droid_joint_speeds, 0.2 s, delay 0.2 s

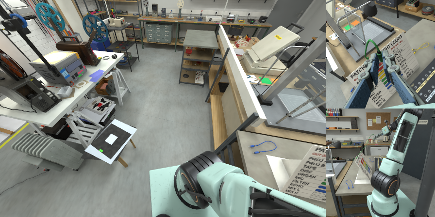R joints 163 29 47 83 42 59 -87, -162 -587 1350, 51 -70 -50, -81 -59 0, 10. Torso joints 455. Base. Camera -3 123 1587, 64 -10 -76, -16 -99 0

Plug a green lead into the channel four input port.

[-0.29, 0.11, -0.80, -0.42, 0.27, 0.55, -0.16, 1.00, -0.004, 0.000, 0.000, 0.00]
